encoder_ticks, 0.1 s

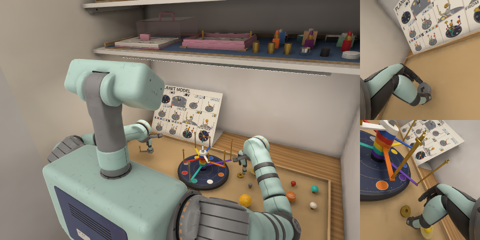R joints 44 28 -24 89 69 -89 28, 563 -124 61, 0 0 -100, 82 57 0, 30, tips 13 10 104, 13 69 105, 5 36 63. L joints 32 61 -34 119 68 -116 132, 471 324 69, 8 -7 -99, -72 -70 -1, 17, tips 13 -19 104, 12 -59 105, 6 -38 53. Torso joints 299. Base. Camera -220 -345 737, 72 50 -48, 54 -84 -6
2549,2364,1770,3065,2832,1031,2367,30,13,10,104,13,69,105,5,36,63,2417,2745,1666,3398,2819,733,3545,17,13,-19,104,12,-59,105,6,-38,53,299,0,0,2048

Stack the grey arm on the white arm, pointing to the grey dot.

2549,2364,1770,3066,2832,1030,2367,30,13,10,104,13,69,105,5,36,63,2480,2724,1661,3414,2907,635,3599,2,15,-38,99,15,-40,100,6,-38,53,299,0,0,2048
